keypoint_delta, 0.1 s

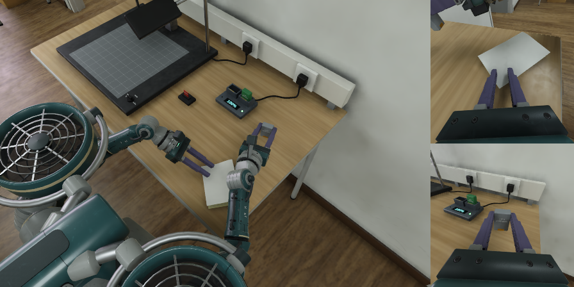R 140 768 575, 41 21 89, 91 0 -42, 35. L -46 849 481, 76 58 -30, -37 0 -93, 24. Camera 864, -2 83 56, 100 3 0

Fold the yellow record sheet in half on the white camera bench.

R500500500503500498495500502 L513501509512500516504500528
